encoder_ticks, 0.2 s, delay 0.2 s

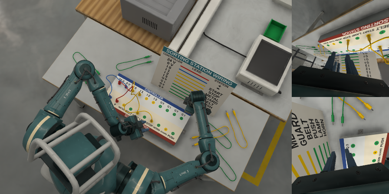R joints 72 42 -82 78 78 -83 -58, 534 -260 126, 0 0 -100, -100 -8 0, 30. L joints 92 2 -115 124 36 -69 98, 322 -101 171, 47 -40 -79, 65 76 0, 31. Torso joints 472. Base. Camera 109 -213 1511, 25 13 -96, 49 -87 1
2866,2525,1112,2940,2935,1106,1386,30,3091,2076,743,3457,2462,1260,3162,31,472,0,0,2048

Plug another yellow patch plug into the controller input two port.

2866,2525,1112,2939,2935,1106,1385,30,3091,2076,744,3456,2463,1260,3163,31,472,0,-36,2048
